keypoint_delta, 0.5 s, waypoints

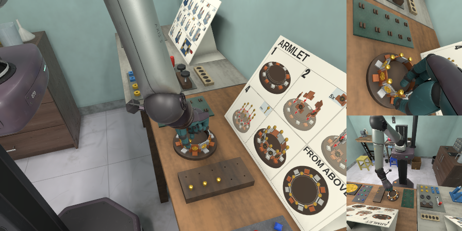R 16 469 450, 10 99 -4, 37 0 93, 11, tips 15 29 125, 16 65 126, 6 43 68, -10 40 60, -22 40 54. Base. Camera 525, -4 64 77, 100 7 0

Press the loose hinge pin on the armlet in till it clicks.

R501487503t500500500i499499500m500500506r500500505l501500503
